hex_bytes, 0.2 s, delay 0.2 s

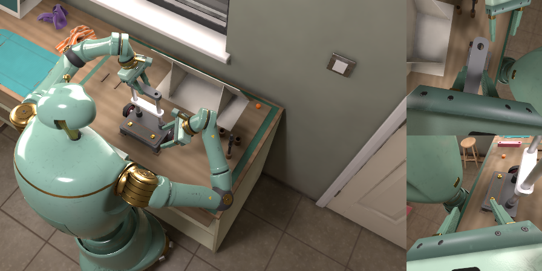R -145 1258 689, -76 65 2, 3 0 100, 70. L -223 1141 839, 29 94 -18, -52 0 -85, 31. Base. Camera 2248, 0 88 48, 100 0 0

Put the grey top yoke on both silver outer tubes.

8008008008008008005CE8007FC804800800800FF4800800800
